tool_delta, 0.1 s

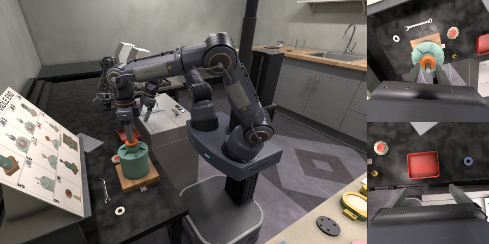R -237 502 961, -37 91 -20, -47 0 88, 110. L -201 391 600, 0 100 0, -14 0 99, 42. Base. Camera 1366, 0 49 87, 100 0 0

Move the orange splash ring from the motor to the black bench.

R500500500 L500500518500501500500 B500500500
